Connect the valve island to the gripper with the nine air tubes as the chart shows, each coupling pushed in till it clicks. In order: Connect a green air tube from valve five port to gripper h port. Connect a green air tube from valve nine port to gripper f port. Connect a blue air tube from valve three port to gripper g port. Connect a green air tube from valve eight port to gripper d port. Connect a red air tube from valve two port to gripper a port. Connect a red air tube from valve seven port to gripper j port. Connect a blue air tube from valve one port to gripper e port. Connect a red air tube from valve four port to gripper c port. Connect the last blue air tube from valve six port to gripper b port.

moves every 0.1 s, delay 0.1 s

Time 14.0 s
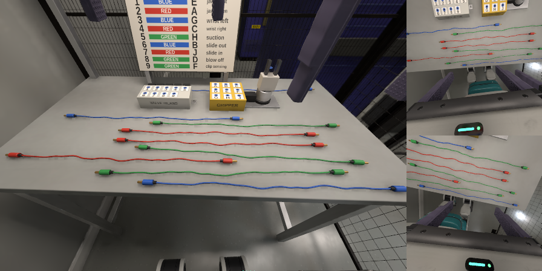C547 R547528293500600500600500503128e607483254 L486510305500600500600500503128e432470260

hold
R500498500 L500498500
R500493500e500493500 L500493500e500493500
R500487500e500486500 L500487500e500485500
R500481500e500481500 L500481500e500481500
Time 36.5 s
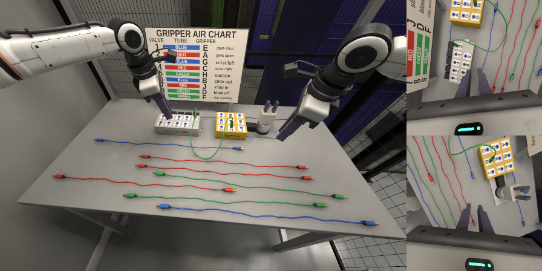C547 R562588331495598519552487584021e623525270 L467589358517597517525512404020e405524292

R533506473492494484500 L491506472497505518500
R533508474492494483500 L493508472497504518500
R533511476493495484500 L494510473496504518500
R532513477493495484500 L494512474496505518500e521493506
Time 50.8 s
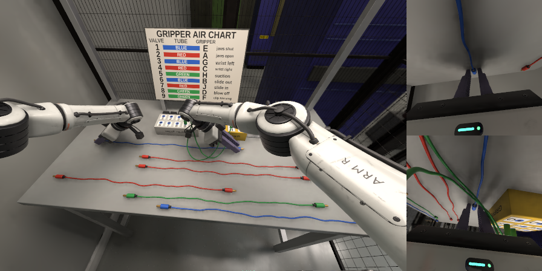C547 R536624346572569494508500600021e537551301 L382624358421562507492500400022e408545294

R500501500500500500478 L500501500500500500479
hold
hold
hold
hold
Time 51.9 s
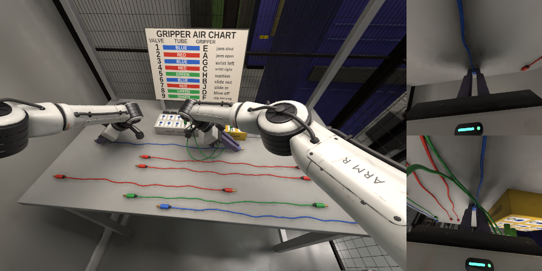C547 R536624346572570494508500600012e538550301 L382624358421562507492500400013e408544294

R498477503507507508500 L511475504502497490500
R498476503509510510500 L515476505503497488500
R497479504510511511500 L518480505503497486500e493482497
R496481505511510511500 L520482506502496485500
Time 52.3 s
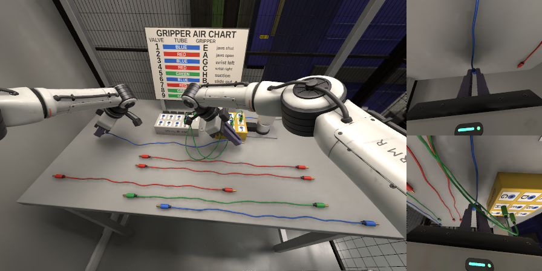C547 R535613348563578496518491598012e548539304 L387613359431572506496504400013e404537292

R495483505511510511500 L523482507502496485500
R495484506511510512500 L525484508503496485500
R495485507511510512500 L527485509503496485500
R495486507511511511500 L529485509503496485500
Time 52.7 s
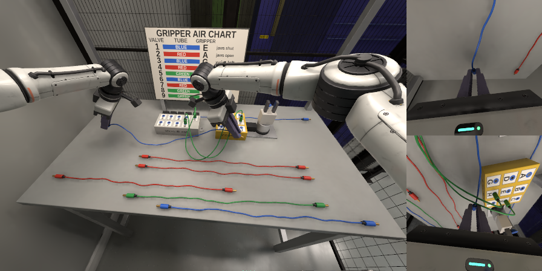C547 R533605350548588502536479591012e559531305 L397605362449586505503508400013e402531291

R494486508510511511500 L532487510503496485500
R494488508510510511500e520488496 L533488510503497485500
R494489509511510512500 L534489510503497486500
R493490508511510512500 L535490511503496486500
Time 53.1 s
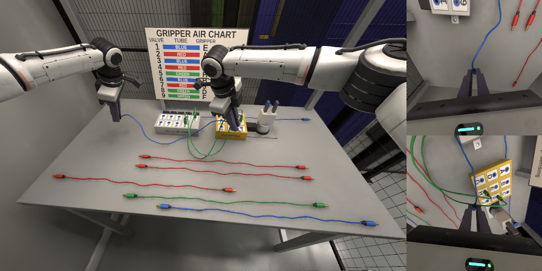C547 R531599353533594510554472579012e569526303 L411599366470595507511511401013e404530292

R493491509511510511500 L535492511502496485500
R493492509511510511500 L535493511503496485500e507498503
R493494508511510512500 L535494511503496485500
R493495508511510512500 L536494511503497485500
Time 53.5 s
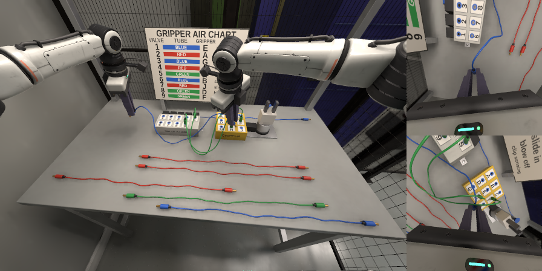C547 R527596357519595523570470565012e578524301 L427596371491599510520511403013e408530294

R494496509511510511500 L535496511503497485500
R494498509511510511500 L533498511503496485500
R493499508511510511500 L533500510503496485500
R494500507511510512500 L532500510503496485500
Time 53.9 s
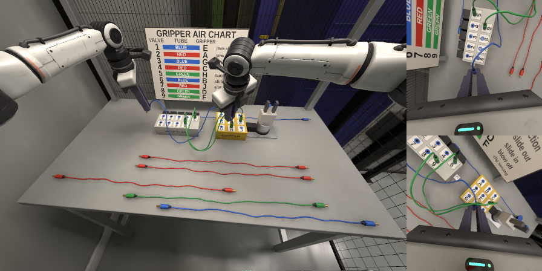C547 R525594361508593536583474550012e585525299 L440594376510599513526510404013e411532295

R494501507511509512500 L530501509503496485500
R494503507511509511500 L528503509503497485500e497510498
R495505507511510511500 L526506508503497485500
R495507506512510511500e507510498 L523507508503496485500
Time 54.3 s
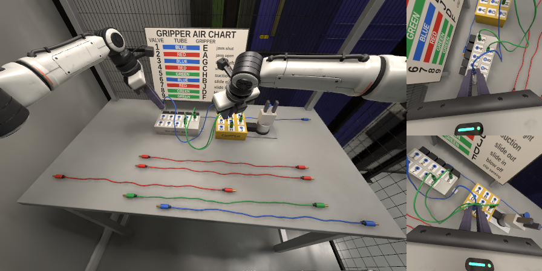C547 R522594364498585552594483530012e591528298 L456594380534592519535507406013e411536296

R496509505511510511500 L522509507503496485500
R496514504509509510500 L520513506503497487500
R497518504508507508500 L517517505503497489500
R498517504505504505500 L512517504502498493500
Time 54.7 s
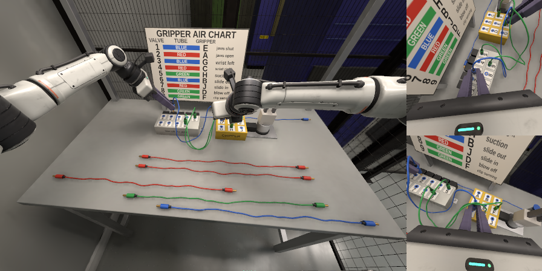C547 R520599367494575566599496514012e593535297 L466599383551582525541503409013e409544295

R499513502502502503500 L507514503
R499507500501501501500 L504507501500500499500
R500503500 L501502500
hold
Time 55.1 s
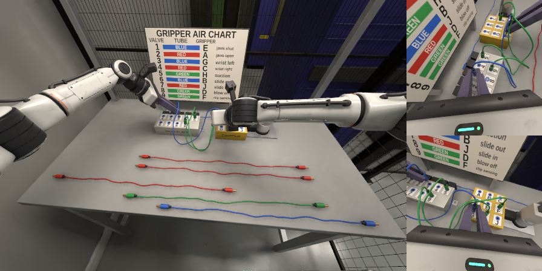C547 R519604368493571570600500510012e593540297 L470604385556578527542501409013e410549294

L500500500
hold
hold
hold
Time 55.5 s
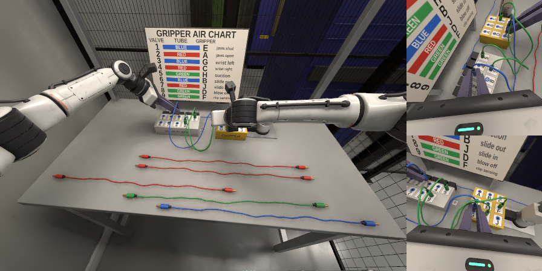C547 R519605368493571570600500510012e593540297 L470604385556578527543501409013e410549294

hold
R501502500 L500502500
R501504501 L499505501
R501507501 L499507501
R500509500 L500509500
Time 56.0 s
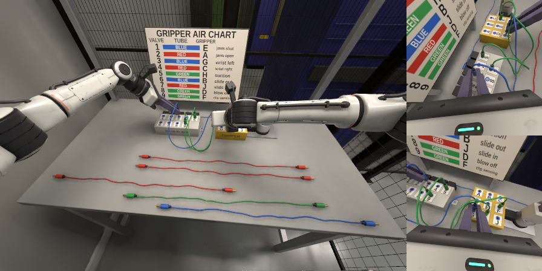C547 R520605368493571570600500510012e593540297 L470605385556578527542501409013e410550294

R500512499e498502501 L500512499
R500516498e497505501 L499515500
R500519498 L499520499
R500519497 L498521499
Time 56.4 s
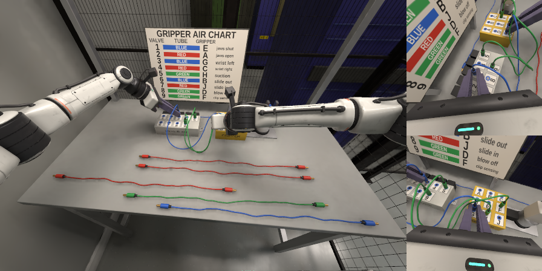C547 R520609369493570571600500509012e593542298 L470609385557577528543502410013e410552295

R500519497 L498522499
R500518498 L499519500
R500510498 L499511499
R500505499 L499505500
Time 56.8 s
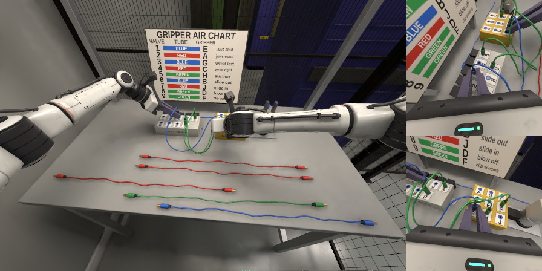C547 R519610369493568573600500509012e593544298 L470611386558576529543502410013e410554295

R500502499 L499502500
R500499499 L499499500
hold
hold
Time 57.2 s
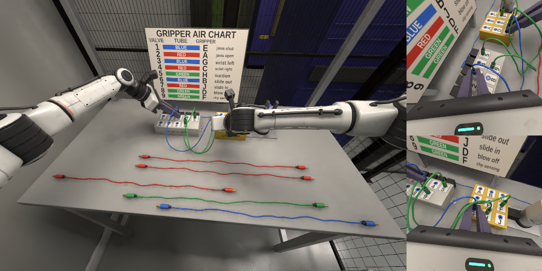C547 R519610368493571570600500510012e593543297 L470610385557577527542501409013e411552294

R500499499499500500510 L499499500500500501510
R500499499500500500507 L499499500500500501507
hold
R500499499
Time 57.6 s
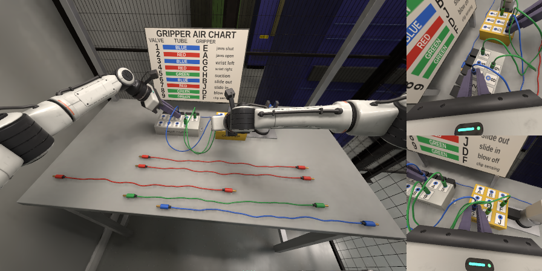C547 R520610368493571570600500510022e593543297 L470610385556578527542501409014e411552294

R501498496 L498497498
R501496490499500499500 L495491496
R502491480498499497500e506490498 L489482491499500502500
R504487469495497495500e508484497 L483474486499501505500e480481495
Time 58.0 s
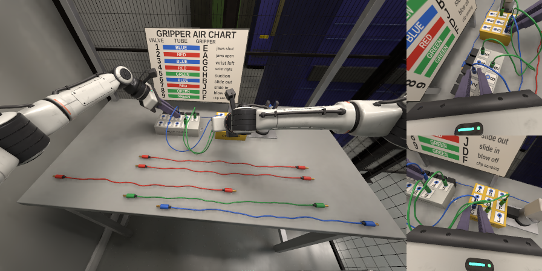C547 R520609366493571570600500510019e594542297 L469609384556578527542501409020e409551294

R508486464493495493500e509481495 L481472483498502508500e481474493
R510488464491492490500e507480495 L482474481498503511500e486475494
R512491467489491488500e505480496 L484479479497504513500
R514492469488492487500 L485484478496503513500
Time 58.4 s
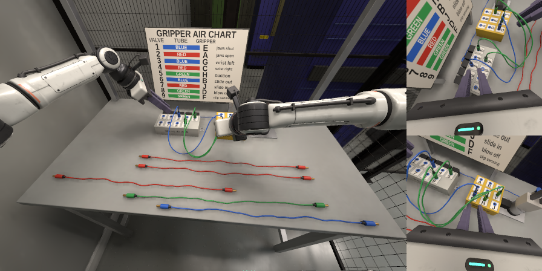C547 R523603351496578562598491518019e597534295 L460596377547585525540505408020e401541291

R516493470488492487500 L486487477496503513500
R518494470489491488500 L487489476497504513500
R519495471489491488500 L488491475497503513500
R521497472489491488500 L488493474497503513500
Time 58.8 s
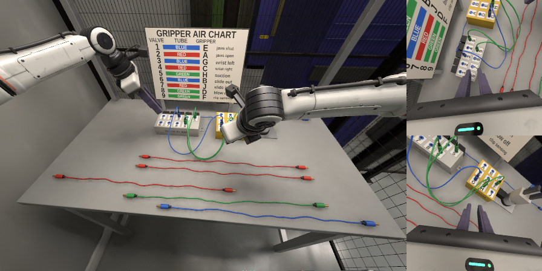C547 R530600338504587549591477534019e600528293 L454590367530594519534508406020e398533289

R522498473488492487505 L489496473497503513505
R523498474488492487500e502489496 L490498472496503513500e497487497
R524499475489491488500e503490496 L490500471496503513500e500487497
R525500476489492488500 L491501471497504513500e498491497
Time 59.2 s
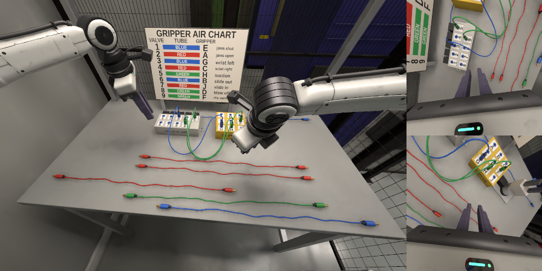C547 R539598325515593534581468550019e602523291 L449588355511598514528510405020e395528287

R526502476489492488500 L492503470497504513500e499493498
R526502478489491488500 L491505470496503513500e501492499
R526502479489491487500 L492506470496502513500
R526503479489492487500 L493507470497503513500
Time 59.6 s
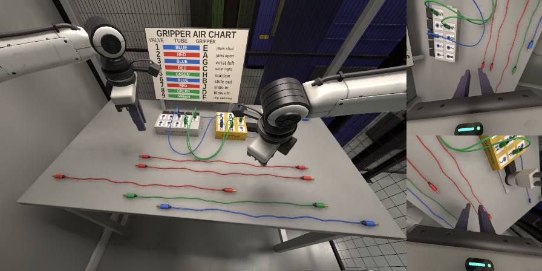C547 R549599316526593524568465564024e604521288 L446589343495599510522511403025e394524285

R526504480489492488500 L494509470497503514500
R527504481489492488500 L495509471496503513500
R527505482489492488500 L495510472496503513500
R526506483489492488500e498499501 L495512472497503513500
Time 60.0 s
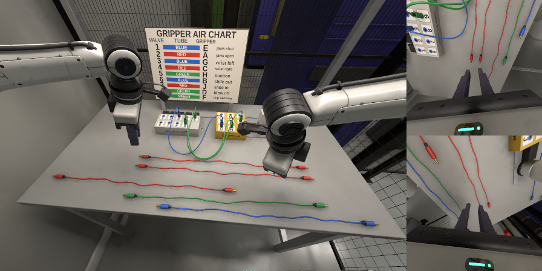C547 R562600306543589512550466579024e605521288 L442593329472596506515511402025e396523286

R524506484489491488500e493491503 L496512473497503513500e515494507
R524506485490491488500e491492504 L496512474497503513500e520486508
R523507486490492488500 L497513475497503513500e525484509
R522507487489492488500 L497514476496503513500e526490510
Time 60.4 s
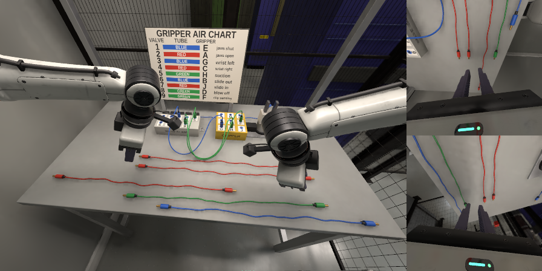C547 R574603299558581504533472590024e603520289 L440598316454589504508509401025e403520290

R521507488489491488500 L497513478496503513500
R520508489489491488500 L498513479497502513500e527505512
R518508490490491488500 L498513480497502513500e532502511
R516509491490492488500 L498513482497503513500e534503510
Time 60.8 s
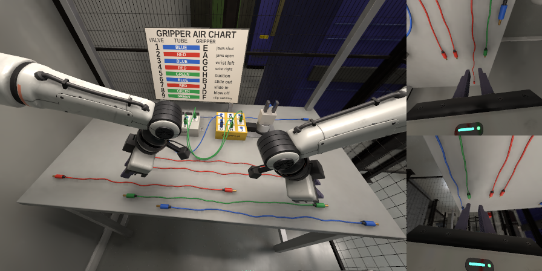C547 R583606293572570500516483597024e600523292 L439604306437578503502505400025e415519295

R515510493490492489500 L499515484497503511500e531510509
R514512494491493490500 L499518485497502510500e526519509
R512513494493495493500 L499517488498502508500e520520507
R508512495496497496500 L499514491499501504500e511514504
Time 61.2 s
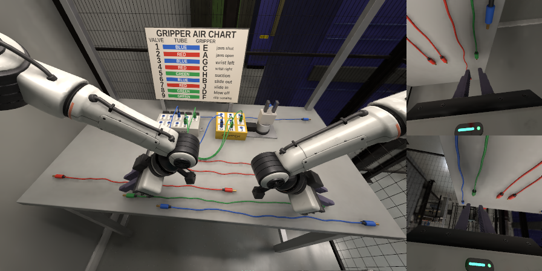C547 R590611290583556500502497600024e594529296 L438611299424565503497501400025e429523299

R505508497 L500509494500500501500e507507501
L500504498e502503500
L500501500500500500500
hold
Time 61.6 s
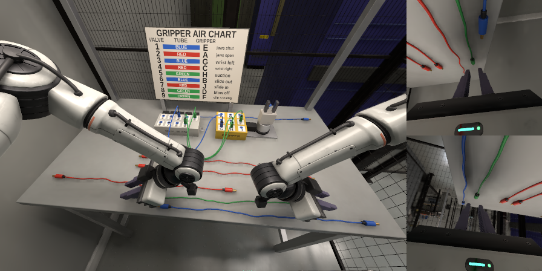C547 R593614289585553500499500600024e593532297 L438615296421562503496500400025e432527300

hold
R500506501500502500497 L500505500500501500497
R500513501500504500500 L500511500
R500517501500504500500 L500516500
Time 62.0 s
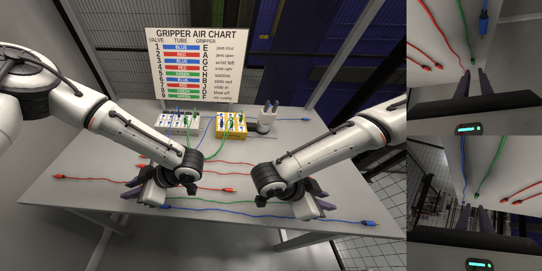C547 R593615289585553499501500600024e593532297 L438616296421562503496500400025e432528300

R500518501 L501518500
R500515500 L501515500
R500510500 L500509500
L500504500
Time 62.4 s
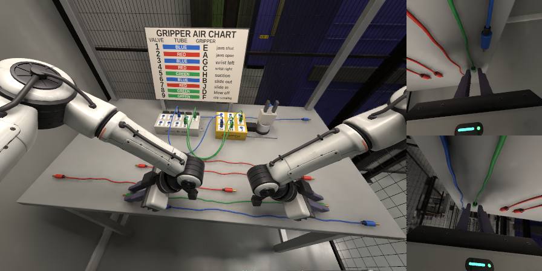C547 R593623289585553496504500600021e592538298 L438623296421561504496500400022e434533301

hold
L500501500
R499502500500500500478 L500501500500500500478
hold
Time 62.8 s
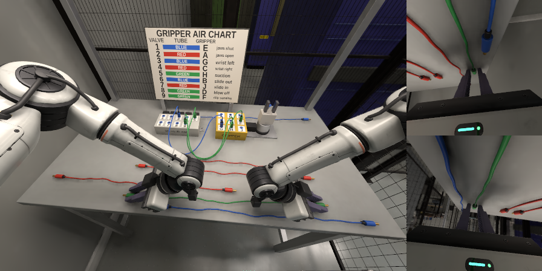C547 R593623289585553497504500600021e591538298 L438624296421561504495500400022e434534301

hold
hold
hold
hold
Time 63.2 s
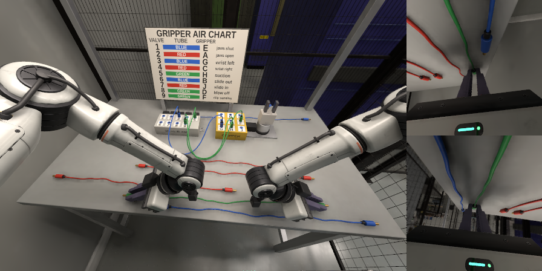C547 R592623289585552497504500600012e591539298 L438624296421561504495500400013e435534301

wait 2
R499497502501501502500 L500495502500500499500
R497492504502502503500 L501489504500500497500
R495485507504505504500 L502481506500499494500
R492481510507507506500 L503477508501498491500
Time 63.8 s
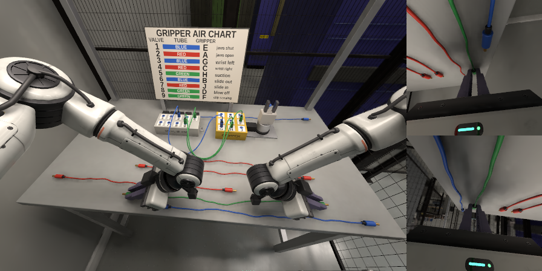C547 R592622290584554496506498600012e592537297 L438621297422563504495500400013e433532300

R490480513509509508500 L505478511501498489500
R488481515511510509500 L506481513501498488500
R486481518511510509500 L506483516502498487500e472479489
R484481520511510509500 L506484518502498486500e474482488
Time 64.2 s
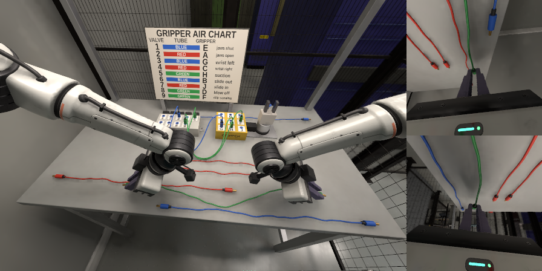C547 R587613295576565494520486597012e598528294 L441612302434575503498502400013e422522297

R482481522511511509500 L507485519501498487500
R480481524511510509500e503484495 L508486521501498487500
R479481527511510510500e500485496 L509487523502498487500
R477481528511510510500 L509487524502498487500
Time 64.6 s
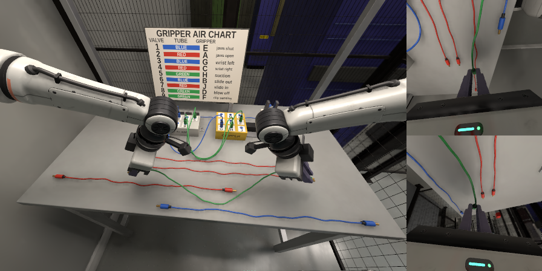C547 R579605305565576494538475589012e601522291 L444605310450587503502504400013e410516292

R477482529511510509500 L510488525502498486500
R476483530511510509500 L511489526502498486500
R475483531511511510500 L511490527502498487500
R474484532512510510500 L511491527502498487500
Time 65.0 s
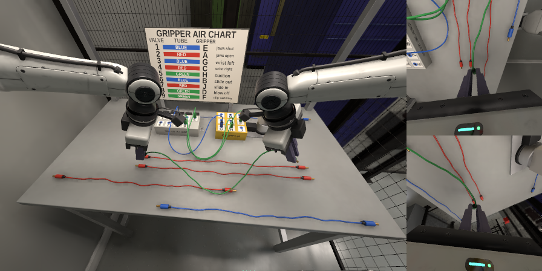C547 R570598316554584498553468579012e600517291 L448600320467594504506506400013e403516288

R474485533512510509500 L510492528502498487500
R473485533511510509500e489493504 L511493529502498486500
R473487533511510510500e488493504 L512494529502498486500
R473488533512510510500 L511495528502498487500
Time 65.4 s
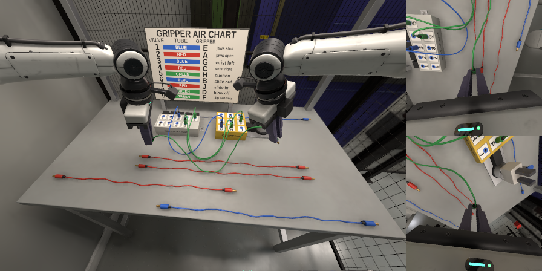C547 R559590331541591505570465563012e595515292 L452596332487599505511506401013e400518287

R474490532512510510500 L511495528502498487500e498508501
R474492532512510510500 L511497528502498486500e498508501
R475494532512510510500 L511498527502498486500e499510502
R475496531511510509500 L511499526502498486500e499512502
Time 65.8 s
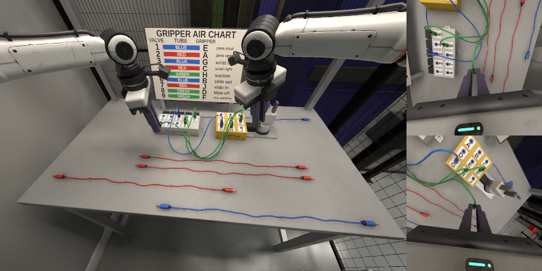C547 R546585347527595517585468542012e590514295 L458594346510599507516506401013e399522288

R476498529511510509500 L511500526502498486500
R477500528512510510500 L510501525502498487500
R478502527512510510500 L509503523502497487500
R480505525512510510500 L509504521502497486500
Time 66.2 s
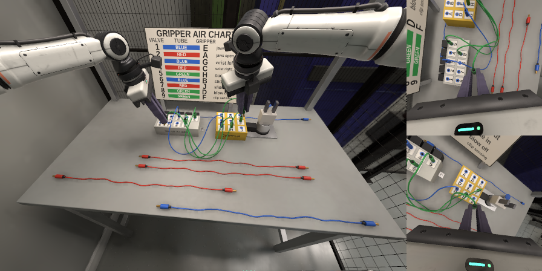C547 R536584358519594527593474525012e584516297 L462594356528596509519504402013e400528289

R481509523511510510500 L508505520502498486500
R483511521511510510500 L507507519502498487500
R485516519511510509500e496508503 L507509517502498487500
R486521517510509508500 L506511515502498488500
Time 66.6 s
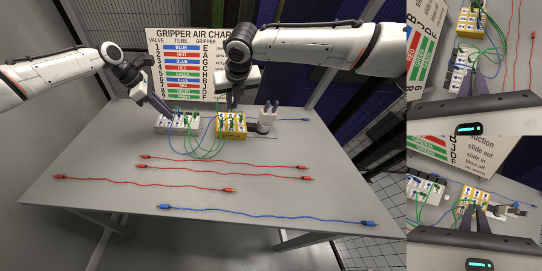C547 R526587371509590543599488504012e582520299 L466596367548587513523502403013e400536291

R487528514508506507500 L504514513501498491500
R491533512505504505500 L503516510501498494500
R495528508503502502500 L503513507
R496519503 L502509503
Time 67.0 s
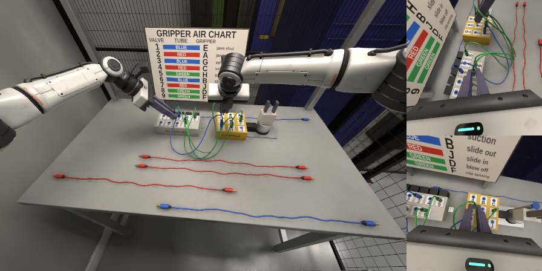C547 R521599377506585552600498492012e579527302 L468602372560578516526500403013e402544291

R499510501 L500504501
hold
hold
hold
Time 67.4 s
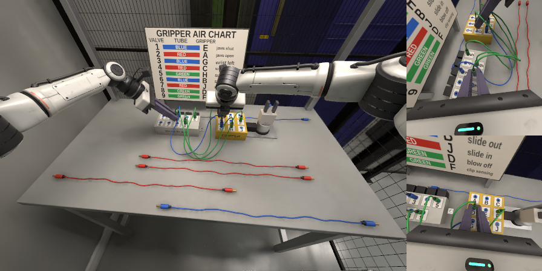C547 R520605378506584553600498492012e577530302 L469604373560578517526500404013e403546292

R500502500 L500503500
R500504500 L500505500e501499501
R500507500 L500507500
R500509500 L500509500
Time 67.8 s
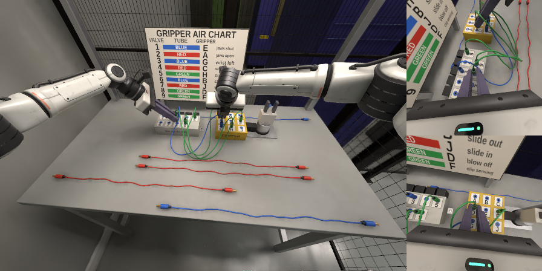C547 R520606378506584553600498492012e577530302 L469606373560578517526500404013e403546292

R501512499 L500513500
R500516498e500505500 L499516500
R500521498e497506501 L499520500
R500523497 L498521499
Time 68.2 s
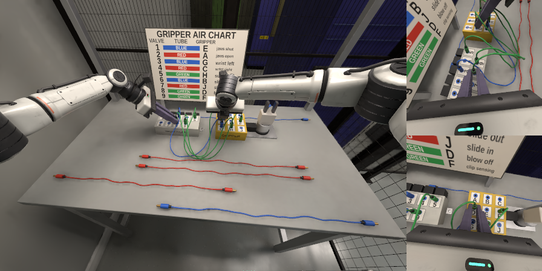C547 R520609379506583555600499492012e577532303 L469609374561577517526501404013e403548292

R500523497 L498522500
L499517500
R500513498 L499512500
R500507498 L500506500
